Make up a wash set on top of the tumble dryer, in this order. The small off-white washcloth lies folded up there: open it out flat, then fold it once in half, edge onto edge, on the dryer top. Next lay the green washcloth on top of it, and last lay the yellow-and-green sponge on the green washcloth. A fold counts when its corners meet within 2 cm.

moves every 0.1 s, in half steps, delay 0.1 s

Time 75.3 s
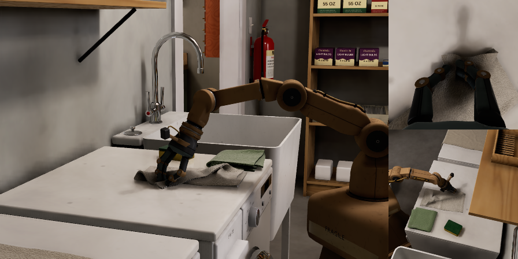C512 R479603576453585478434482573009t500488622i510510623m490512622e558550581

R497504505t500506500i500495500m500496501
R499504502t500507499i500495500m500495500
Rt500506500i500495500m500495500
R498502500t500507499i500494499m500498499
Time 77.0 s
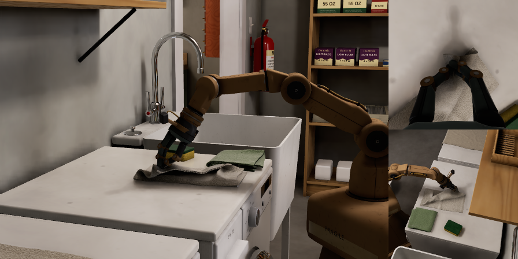C512 R478592581446583491446473580000t500495623i510500622m490509624e561545579

R486490567453522518500
R486502567449518519500
R485516565453522518500
R486526561462524513500
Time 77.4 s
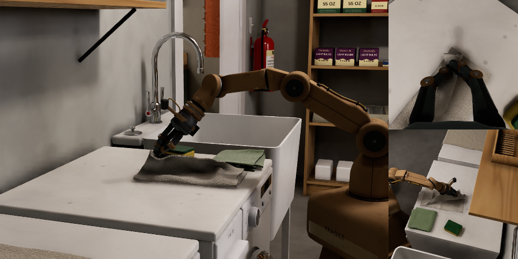C512 R475589594433571478465496593000t500495623i510499622m490509624e563546589

R489532548471522509500
R492534533481518507500
R494534524486514503500
R495532522488512503500
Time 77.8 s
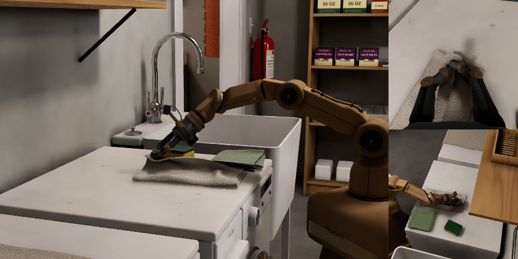C512 R472595605424560474480516597000t500495623i510500622m490509624e562552596

R497520513494508501500
hold
hold
hold
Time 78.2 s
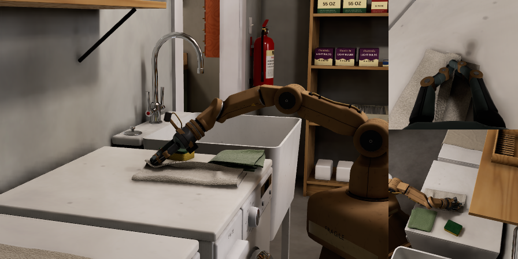C512 R472599608422558476485521597000t500495623i510500622m490509624e562555598

hold
hold
R498500499
R497500497
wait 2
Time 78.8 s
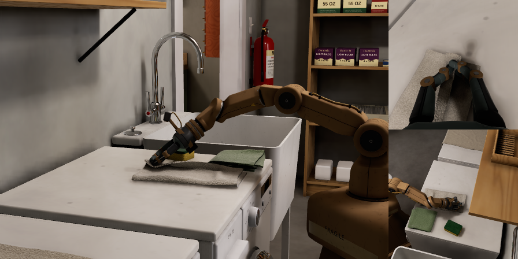C512 R471599608422558476485520597000t500495623i510500622m490509624e562555598

hold
Rt500507497i500499499m500494498
Rt500487501i500518503m500511501
R500500500t500468501i500534503m500529501
Rt500462501i500539502m500535500
Rt500467498m500530498
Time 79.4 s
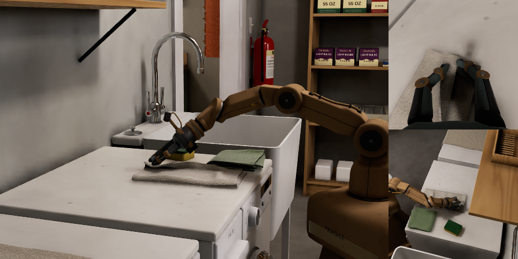C512 R471599608422558476485520597029t500478625i510519626m490523625e562555598

Ri500522497
hold
Rt500497499
hold
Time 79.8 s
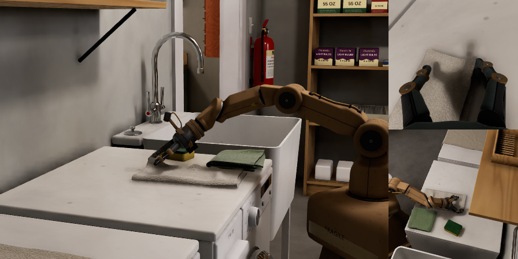C512 R471599608422558476485520597078t500452622i510545624m490546623e562555598

hold
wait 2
R500498502
R501496506
R500492510
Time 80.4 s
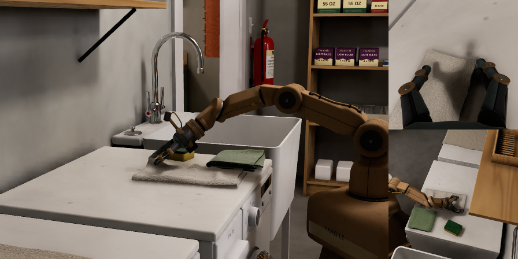C512 R471599608422558476485520597080t500452622i510547623m490546623e562555598

R501486514
R502478518
R502470518500500502500
R510466516500502500500
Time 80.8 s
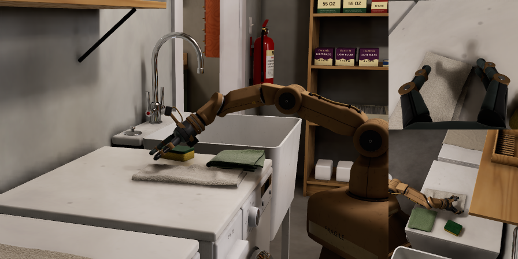C512 R472595612422558476485520597080t500452622i510547623m490546623e562555599

R522462515501504496500
R545466516504508483500
R572480517504516466500
R589490519504520456500
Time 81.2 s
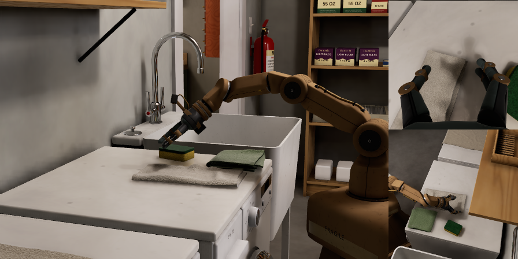C512 R480588615426565481492520598080t500452622i510547623m490546623e566548599

R594494520505520452500
R596496522505520452500
R596496522505520452500
R596496522505520452500
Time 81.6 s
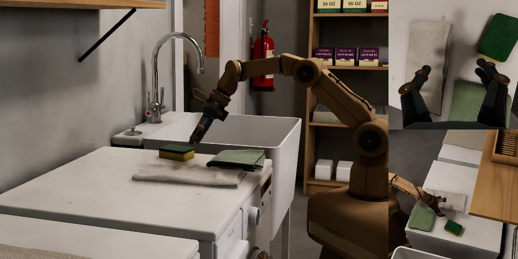C512 R498587620447584491511517598080t500452622i510547623m490546623e573537596

R596496522504520450500
R596498522504520450500
R594498524504520450500
R572498517503516462500
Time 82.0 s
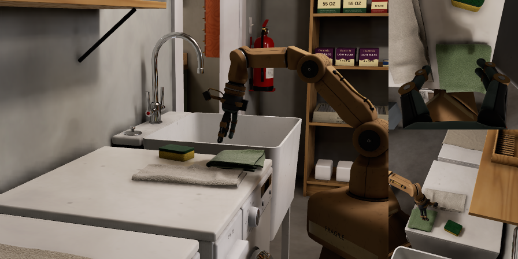C512 R523586626483599501532505595080t500452622i510547623m490546623e576534595

R534500506502508481500
R508502500
hold
hold
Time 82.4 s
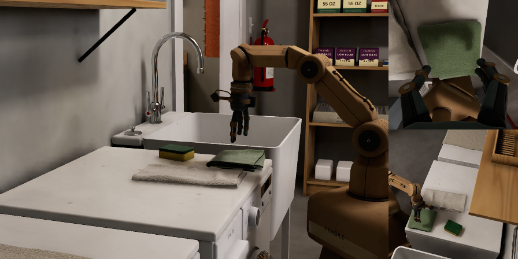C512 R530585627496600502537499593080t500452622i510547623m490546623e576535596

hold
R498524500507496513500
R496548499515496529500
R497550497516498531500
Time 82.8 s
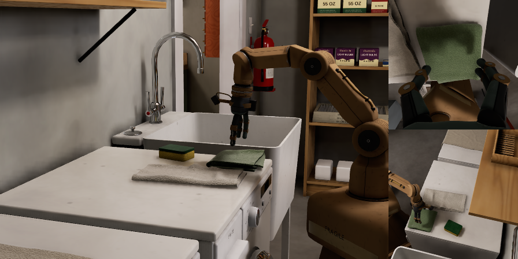C512 R529589628489599506535498593080t500452622i510547623m490546623e578533595

R498540499511500518500
R498534500504500507500
R498532500
R498524500
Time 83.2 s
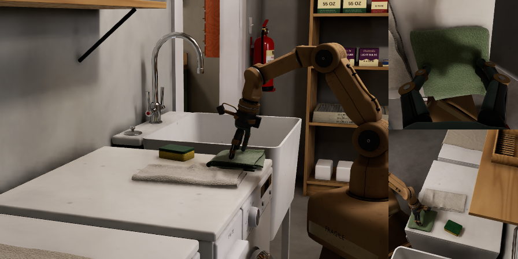C512 R529598627477597512536497593080t500452622i510547623m490546623e584527591

R498512500
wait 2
Rt500504500i500497500m500497500
Rt500507500i500495500m500494500
Rt500506500i500495500
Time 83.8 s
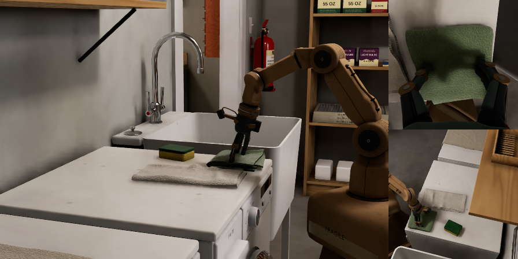C512 R529600627477597512536497593080t500453622i510547623m490546623e583528592

Ri500495500m500494500
Ri500495500m500494500
Ri500495500m500494500
Rt500502500i500495500m500494500
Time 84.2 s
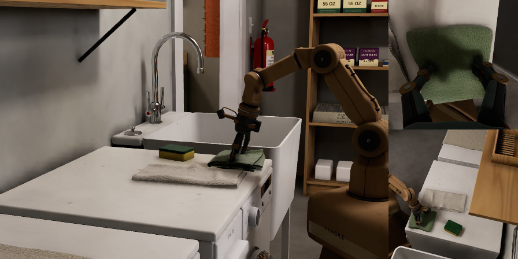C512 R529600627477597512536497593069t500457622i510540623m490541623e583528592

Rt500504500i500495500m500494500
Ri500495500m500494500
Rt500504500i500495500m500494500
Rt500504500i500495500
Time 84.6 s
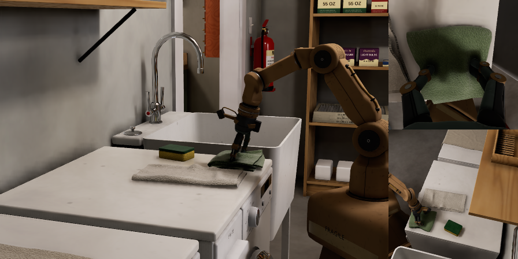C512 R529600627477597512536497593062t500460622i510535623m490535623e583528592

Rt500504500i500495500m500495500
Rt500504500i500495500m500495500
Rt500505500i500495500m500495500
Rt500505500i500495500m500495500
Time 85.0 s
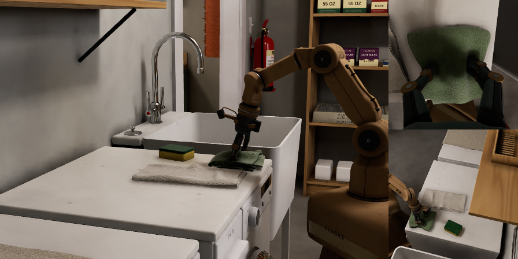C512 R529600627477597512536497593054t500463622i510530623m490531623e583528592

Rt500505500i500495500m500495500
Rt500505500i500495500
Rt500505500i500495500m500495500
Rt500505500i500495500
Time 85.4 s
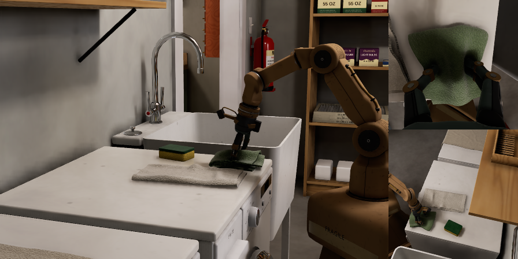C512 R529600627477597512536497593045t500467622i510526623m490528623e583528592

Rt500505500i500495500m500495500
Rt500505500i500495500
Rt500505500i500495500m500495500
Rt500505500i500495500
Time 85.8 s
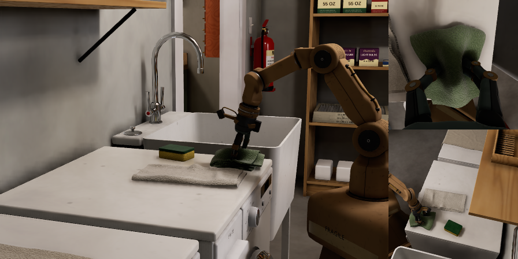C512 R529600627477597512536497593038t500471622i510521623m490524623e583528592

Rt500505500i500495500m500496500
Rt500505500i500494500m500495500
Rt500505500i500494500
Rt500505500i500494500m500495500
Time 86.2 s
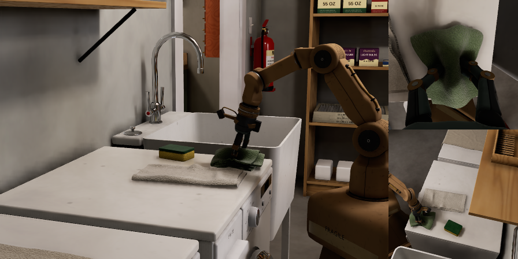C512 R529600627477597512536497593029t500475622i510516624m490520623e583528592

Rt500505500i500494499m500495500
Rt500506499i500493499
Rt500506499i500493499m500495500
Rt500507499m500495500
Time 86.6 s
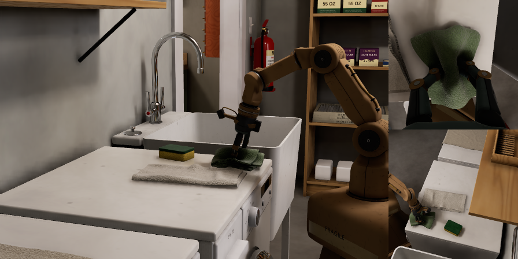C512 R529600627477597512536497593022t500478623i510512624m490517623e583528592

Rt500501499i500493499m500495500
Ri500493499m500494499
Ri500493499m500494499
Rt500502500i500492499m500494500
Rt500501500i500492499m500494500
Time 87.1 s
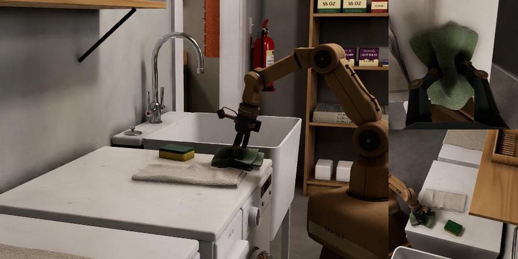C512 R529600628477597512536497593021t500476623i510508624m490513623e583528592

Ri500492499m500494500
Ri500492498m500493499
Rm500492499
Rt500503499i500496498m500492499
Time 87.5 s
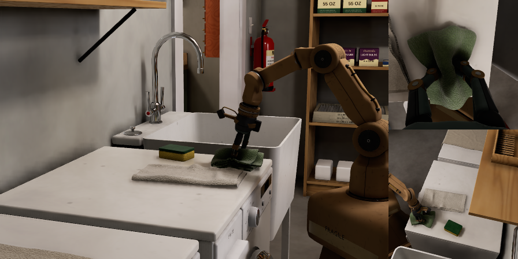C512 R529600628477597512536497593020t500474623i510505625m490510624e583528592

Rt500503499m500492499
Rt500503499m500494499
Rt500508498i500492497m500494497
Rt500514496i500489495m500491495
Rt500518494i500486493m500488493
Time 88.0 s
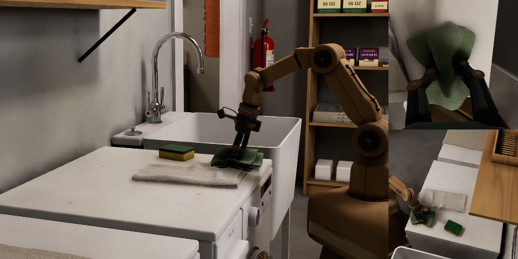C512 R529600628477597512536497593019t500472623i510504624m490506625e583528592

R498504499t500518495
R498506499
R498506500m500490495
R498506500
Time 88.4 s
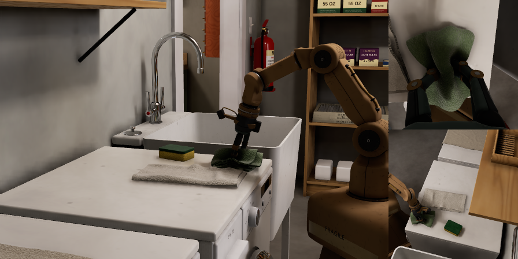C512 R529600627477597512536497593014t500474622i510502623m490504623e583528592

hold
R498502500
R498488500
R498472500
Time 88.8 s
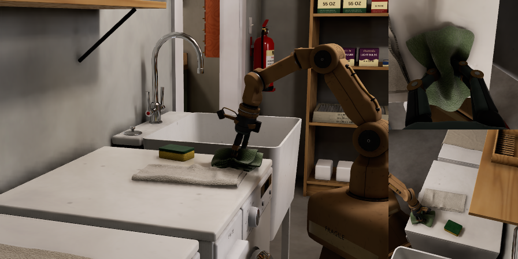C512 R529600627477597512536497593014t500474622i510502623m490504623e583528592

R498462499
R500460498
R498458500
R498462500
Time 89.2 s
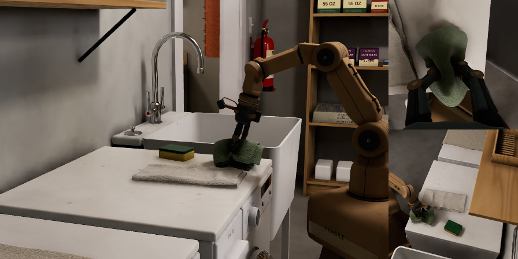C512 R529593627477597512536497593014t500475622i510502623m490504623e585527591

R498478500
hold
hold
R500500500
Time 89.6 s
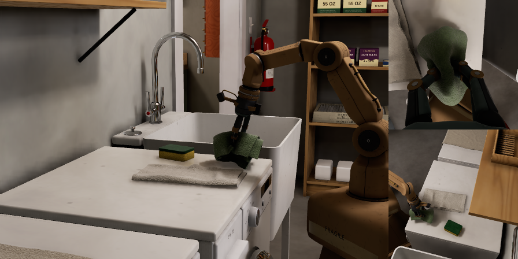C512 R529588627477597512536497593014t500475622i510502623m490504623e585526590

hold
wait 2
R493500496500498498500
R472494478495494487500
R450490457490492476500
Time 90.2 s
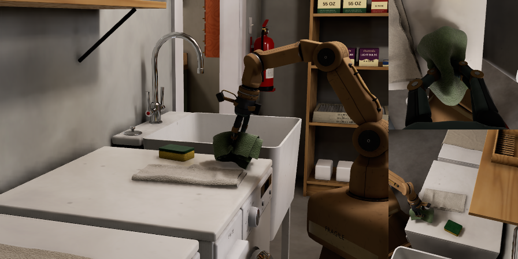C512 R528587627479597511535497594014t500475622i510502623m490504623e585527590

R440492447491492482500
R442498446
R443500446501498506500
R445502445503498512500
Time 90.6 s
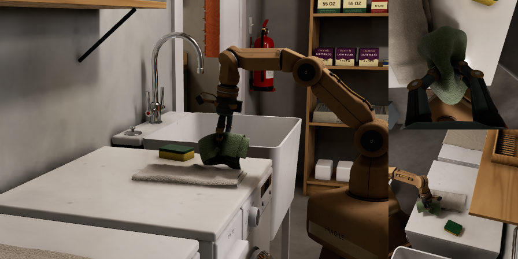C512 R516586615489599506530497595014t500475622i510502623m490504623e572536591

R445504445503498514500
R444504448506498515500
R444504448506500515500
R449506451503500514500
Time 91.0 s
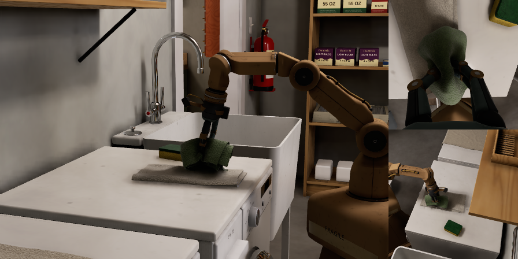C512 R504587603479597510530496595014t500475622i510502623m490504623e567538585

R460514464502498510500
R474520480502498508500
R487524491
R497526497
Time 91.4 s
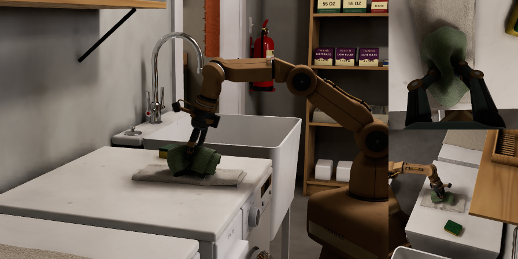C512 R496590596473595512529496596014t500475622i510502623m490504623e564541581

R498516500
R498506500
hold
R500500500
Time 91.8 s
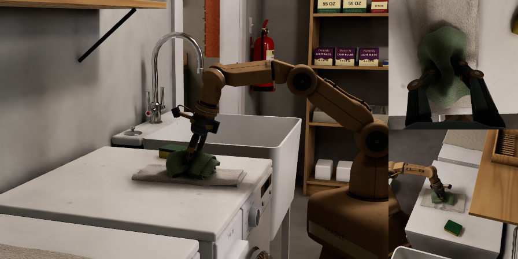C512 R496593596472595512529497596014t500475622i510502623m490504623e564540580

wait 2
Rt500515496i500489495m500491496
Rt500505499i500503500m500504501
Rt500487501i500529503m500529503
Rt500474500i500544501m500545501
Rt500472499i500541499m500543498
Ri500531496
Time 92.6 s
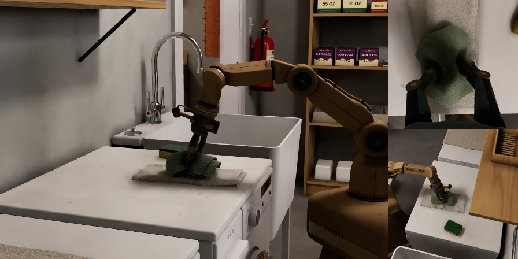C512 R496593596472595512529497596044t500465623i510522627m490524626e565540580

Rt500492499i500516497m500513497
Ri500507498
Rm500501500
hold
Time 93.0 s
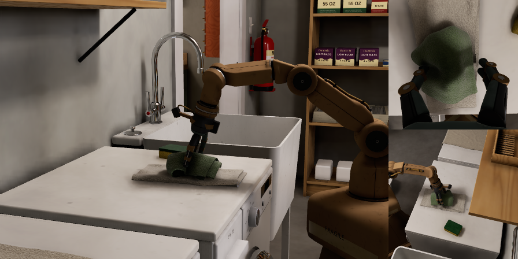C512 R496593596472595512529497596090t500447622i510551624m490552623e565540580

hold
hold
hold
R498504500
R498506500
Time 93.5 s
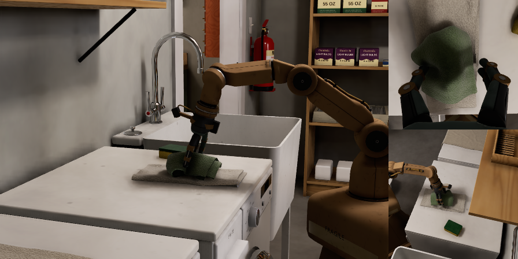C512 R496593596472595512529497596091t500447622i510551623m490552623e565540580

R500508500
R500508500
R498508500
R500504500
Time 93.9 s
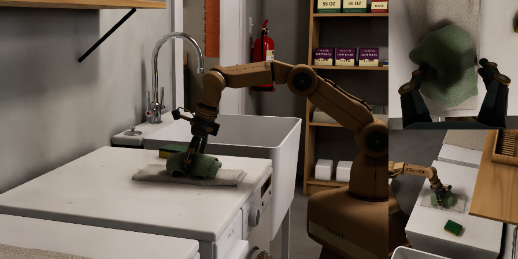C512 R496595596472595512529497596091t500447622i510551623m490552623e564540580

R500480502
R499454502
R498448507500502502500
R498454519501504506500
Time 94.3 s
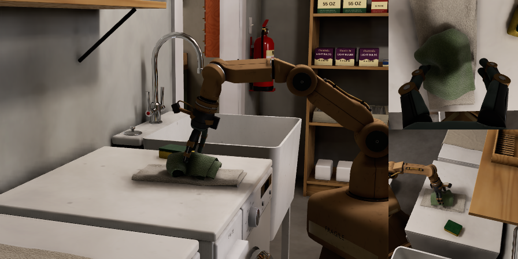C512 R496589596472595512529497596091t500447622i510551623m490552623e564541581

R494470551504508516500
R487486581505514521500
R485496598506516525500
R484500603509518529500
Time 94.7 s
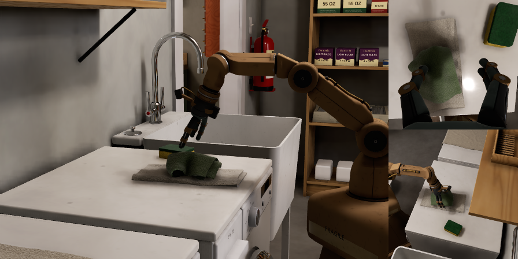C512 R494583609462591517537498593091t500447622i510551623m490552623e566539584

R484500603510518531500
R484500603510518531500
R485500605511518528500
R485502598511516526500
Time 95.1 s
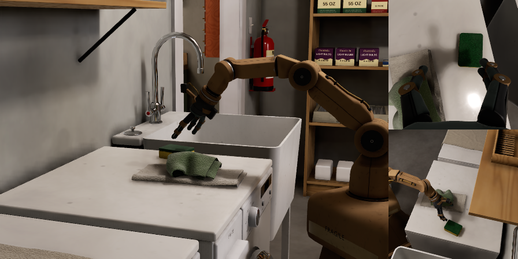C512 R491583632446579528549502587091t500447622i510552623m490552623e569539592

R490502560507510519500
R495500520
hold
R498502499500502500500
